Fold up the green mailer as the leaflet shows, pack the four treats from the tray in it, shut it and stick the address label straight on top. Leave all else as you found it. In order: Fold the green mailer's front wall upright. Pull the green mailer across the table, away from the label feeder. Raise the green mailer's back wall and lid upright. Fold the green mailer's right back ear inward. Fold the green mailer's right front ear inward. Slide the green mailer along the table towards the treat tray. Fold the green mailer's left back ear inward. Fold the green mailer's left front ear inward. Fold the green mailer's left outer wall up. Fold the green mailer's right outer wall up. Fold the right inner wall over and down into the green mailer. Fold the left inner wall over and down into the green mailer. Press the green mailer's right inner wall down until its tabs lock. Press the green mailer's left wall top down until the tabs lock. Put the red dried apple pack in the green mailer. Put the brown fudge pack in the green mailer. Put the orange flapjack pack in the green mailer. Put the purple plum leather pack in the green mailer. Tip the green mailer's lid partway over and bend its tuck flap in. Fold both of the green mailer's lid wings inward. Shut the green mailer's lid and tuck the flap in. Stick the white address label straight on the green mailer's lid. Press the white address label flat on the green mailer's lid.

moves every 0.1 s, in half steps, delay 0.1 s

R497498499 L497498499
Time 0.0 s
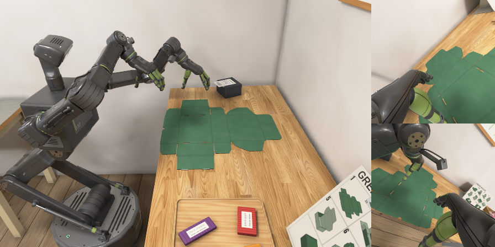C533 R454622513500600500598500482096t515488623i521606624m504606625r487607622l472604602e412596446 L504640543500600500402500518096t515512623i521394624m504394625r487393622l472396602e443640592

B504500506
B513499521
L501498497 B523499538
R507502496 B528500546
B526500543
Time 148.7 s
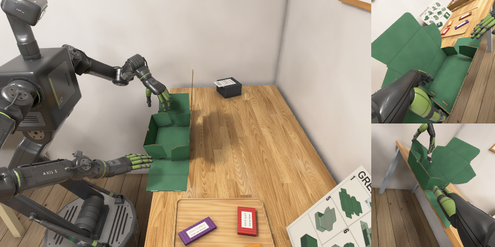C533 R435682435523595519574470560030t555604574i526643596m504653602r482645597l460622585e364608359 L459654522503600498417504556085t516501625i521403626m504399625r488401622l472401605e403644594

R473550499504502492500 L525506469500494500500t499492500i500509500m500508500r500510500l501507503
R475550502506506491500 L528510467501494502500t500495501i500502501m500501500r500507500
R474550505506510491500e478546510 L532514464503494501500t501484501i500508501m500504500r500506500l500505502
R477552508506514491500 L533520463502492499500t500492500i500510500m500511500r500508500l500509501
R482550509507516488500 L535528462500492500500i500508499m500512500r500511500
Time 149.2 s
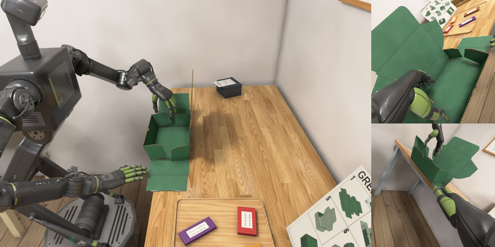C533 R429696435531592523575461554030t555604574i526643596m504653602r482645597l460622585e358618360 L467657513502600499414502552067t515491626i521411626m504409625r488411622l473409608e410646584

R486548512505516489500 L531538467501492502500t500495499i500507499m500511500l500506500
R495540511504514492500 L524546474501494502500t500500499i500504500l500504500
R505530511504514492500 L518554483500494500500t500498500i500505500
R511522512503514493500 L512562489500496500500i500501500
R518514512501512494500 L507562493500496500500t500491499i500504499m500503499
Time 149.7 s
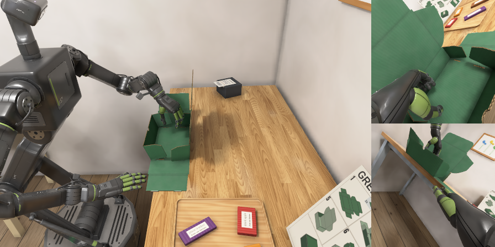C533 R429707437542588522578453541030t555604574i526643596m504653602r482645597l460622585e353632365 L475669505500600500411500546050t515487625i521421626m504422626r488421622l473419609e413649575

R527506508501510497500 L505562497500498500500t500500499i500501500m500500499
R529498507500508500500 L503554501t500493499i500505500m500502500
R525496505498506501500 L499540503t500502500i500499500m500498500
R515496504500504500500 L498522501
hold
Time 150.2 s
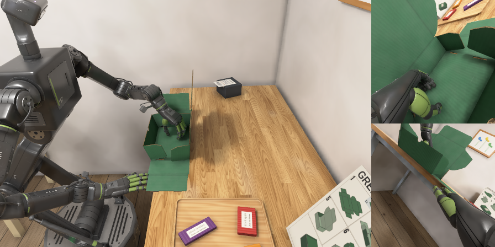C533 R436709439544588519580452535030t555604574i526643596m504653602r482645597l460622585e355639369 L476683505500600500411500545043t515482624i521424625m504423625r488421622l473419609e408654574

hold
Lt500502501
Lt500503501i500498501
R499496503 L497504502
R499492503 L497508502t500504500
R501488502 L497510502
R500488500
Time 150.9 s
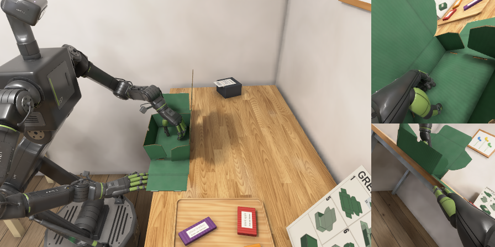C533 R436708439545587519580451534030t555604574i526643596m504653602r482645597l460622585e355639369 L476683504501600500411500545045t515483624i521422626m504422625r488421622l473419609e408654573

R504482499 Lt501504501i500499500
R509470499500498500500 L495510503
R515464497498494501500
R521464495497488502500m500501499 Li500499499
R524466496498484504500i500500501m500501498 Lt501505500
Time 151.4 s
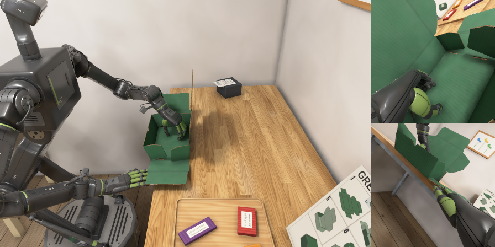C533 R437702438544588520580452536029t555604574i526643597m504652603r482645597l460622585e357635367 L476683504500600500411500545045t515483624i521422626m504422625r488421622l473419609e408654573

R525466498498484504500
R523466499496482505500i500502498 Lt501506500
R521466503497480507500i501504495m500500501 Li500500501
R519466504496480508500m500500501 Lt501506501
R518466505496480508500i501504495 Lt502506501
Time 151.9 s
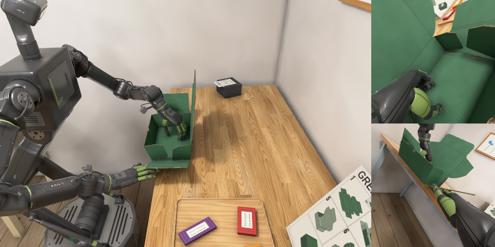C533 R443694438536590524575457550029t555604574i526641600m504654601r482645597l460622585e364626363 L476684504500600500411500545046t514483624i521422625m504422625r488421622l473419609e408654573

R517466508494482506500i501504495 Lt502506501
R517470510494484506500i501502497
R515472512494484506500i501501497
R516472513494484506500i501501498
R516474516493484507500i501503496 Li500500499
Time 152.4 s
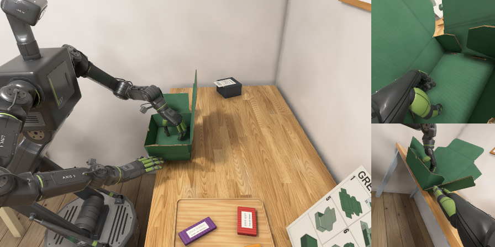C533 R447688439526594524568465564029t555604574i526642598m504653602r482645597l460622585e377613362 L476683504500600500411500545046t515484624i521422626m504422625r488421622l473419609e408654573

R515476519491482508500
R515478519491482508500
R514482517492486506500 Lt502507500
R509486513493490504500
R504492509497494502500
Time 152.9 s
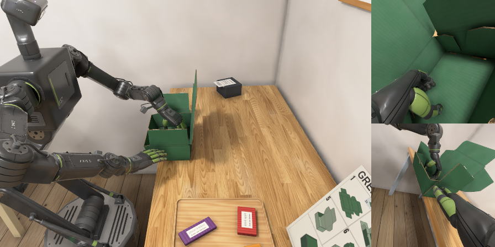C533 R451682443516597520560474576030t555604574i526643596m504653602r482645597l460622585e392597367 L477683504500600500411500545047t515484624i521422625m504422625r488421622l473419609e408654573

Li500500501
Ri502501499
Lt501506501
R498498501 Lt500498500i500501500
R501502490500498500500i502501499 Lt500491499i500504499m500502500
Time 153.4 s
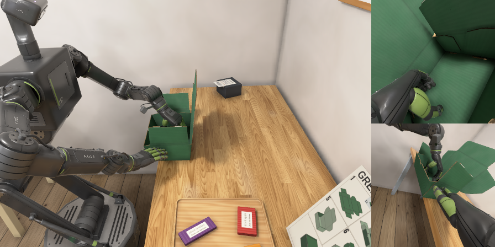C533 R452682443515597520559475577030t555604574i526644596m504653602r482645597l460622585e395595368 L476683504501600500411501545049t516486624i521422625m504422625r488421622l473419609e408654573

R502508474503496498500 Lt500486498i500506499m500503500
R502518460508494494500 Lt500486498i500507499
R504530452512492492500i501500500 Lt500489499i500503500
R505536451515492487500 Lt500498500i500500501
R503536455519494485500i500499501 Lt500504501i500498501m500499501
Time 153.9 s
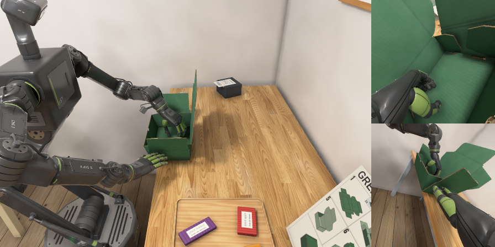C533 R452686436517595526554469578030t555604574i528644596m504653602r482645597l460622585e390599366 L476684504501600500411501545033t515474623i521427624m504425625r488421622l473419609e408654573

R503518457522498486500i499499501 Lt500505501i500497500m500498500
R504496463522502486500 Lt500506501i500496500m500498500
R504472471520504484500
R504456473520504484500 Lt500507501
R503438476522502486500 Li500497501
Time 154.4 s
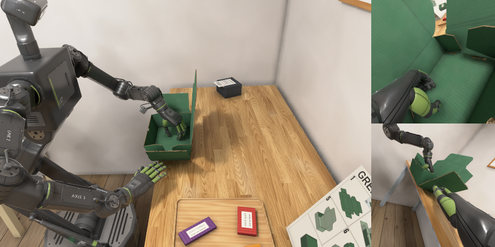C533 R454688426529585543547448571030t555604574i527643597m504653602r482645597l460622585e382609363 L476684504501600500411501545035t515475623i521426625m504424625r488421622l473419609e408654574

R501424480522502486500
R499426488518502488500 Lt500507502
R498440494512502492500 Lt500506501
R501464497507500496500 Lt500506501
R500484500
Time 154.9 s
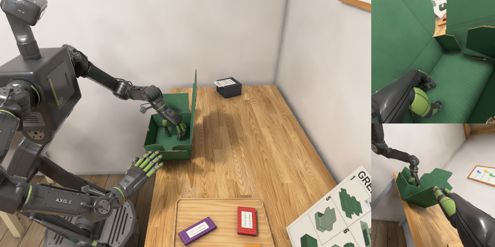C533 R455670421540573556542431560030t555604574i527643597m504653602r482645597l460622585e373606360 L476684504501600500411501545037t515477624i521425625m504423625r488421622l473419609e408654574

hold
hold
hold
Rt509494503i499496505m500498501
Rt522470519i497488513m500489510r501495505l501499501
R499498503t516441537i495473522m500473518r503484514l503495506
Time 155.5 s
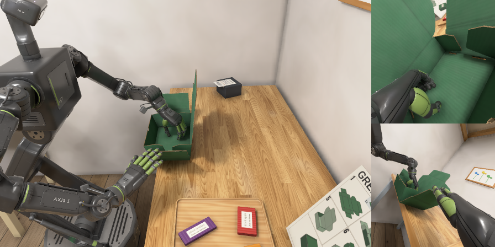C533 R455669421540572557541430559031t560601576i527641599m504652604r482645597l460622585e373606360 L476684504501600500411501545038t515477624i521426625m504423625r488421622l473419609e408654574

Rt485416546i495471521m500467518r504477518l508489512
Rt446412533i497479513m500467512r504472517l509487513
Rt444439515i499486507m500478506r502482509l509486511
Rt466466500r501485506l505492506
Rl502496503
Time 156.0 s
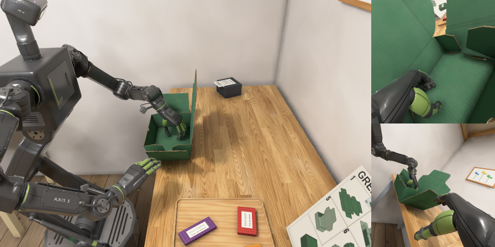C533 R455669421540572557541430559096t525496625i521609623m504609625r487613619l471607600e373606360 L476684504501600500411501545038t515477624i521426625m504423625r488421622l473419609e408654574

R499498503t493498499i500496501m500496500r500492502l501497502
R507498510503496498500t494501500
R515498519507492496500t495507501i500496501m500496500r500495500l501497502
R523498528510488493500i500494501m500495500r500495500
R528500534514484493500t500507500i500493500m500495500r500495500l500495503
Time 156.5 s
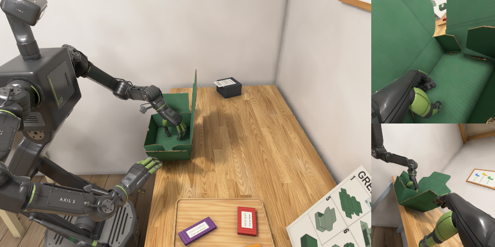C533 R458668424539569561537428558094t515493624i521602625m504603625r487603621l472602603e376607361 L476684504501600500411501545038t515477624i521426625m504423625r488421622l473419609e408654574

R527498540513482494500i500494500m500495500r500494500l500497502
R523494542510484493500t500503500i500497500m500495500r500495500l500497502e552514523
R517484544507486496500t500504500i500498500m500498500l500497501
R515474543503486498500t500501500i500499500m500497500
R513466544502486499500
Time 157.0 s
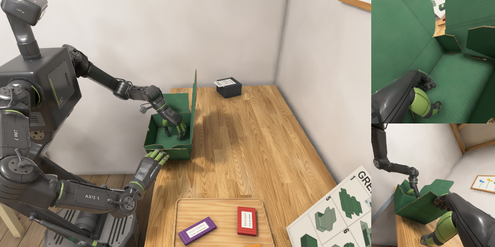C533 R464666434532561573525421555080t515500624i521594625m504596625r487596621l472596606e389612367 L476684504501600500411501545038t515478624i521426625m504423625r488421622l473419609e408654574

R513462544502488499500t500498500
R510466547503488498500
R508474548503486498500i500501500
R509484549502486499500
R511492553500484500500i500502500m500501500r500501500l500501500
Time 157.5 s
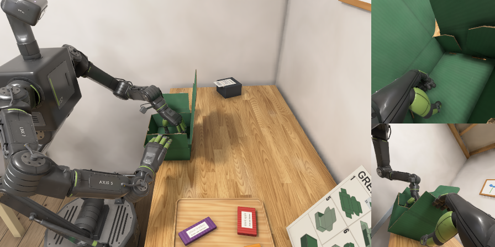C533 R467659446524559578517419556081t515499624i521594625m504595625r487595621l472596606e396610370 L476684504501600500411501545038t515478624i521426625m504423625r488421622l473419609e408654574

R512498557500484500500
R513500559500486500500t500499500i499502500
R511500555500486500500i499502500e544502538
R509500549498486501500
R510502544491486501500
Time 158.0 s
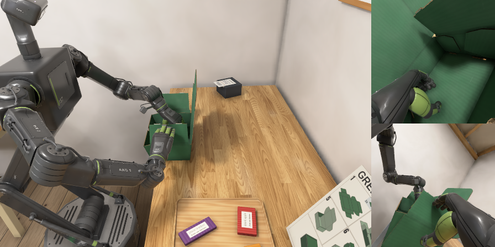C533 R469659461512558580509419558083t515498624i520596626m504595625r487596621l472597606e407612379 L476684504501600500411501545038t515478624i521426625m504423625r488421622l473419609e408654574

R508508538481488501500
R507510532477490501500i501501500
R505514526475492502500t500502500i501498500m499500500r500499500l500499500
R503512522475494502500t500506501m499498500
R501508519474498501500t500511501i500495501m499497500r500497500l500498501
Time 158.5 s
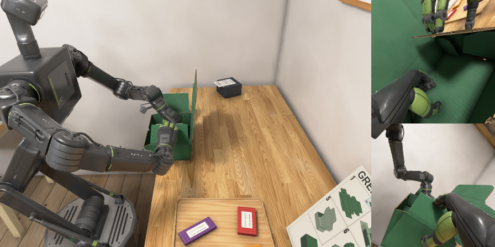C533 R471662468504571570504430571082t515498624i521596626m505595625r487596621l472596607e416608387 L476684504501600500411501545038t515478624i521426625m504423625r488421622l473419609e408654574

R498508516474500501500t500517501i500492501m500494500r500498500
R499506513474500501500t500515500r500497500l500498501
R499506513472500502500t501511499i500493500m500494500r500494500l501495502
R499506513473500503500t500501500i500499500m500497501
R499508513475500502500i500499500m500496501r500494500l500495501
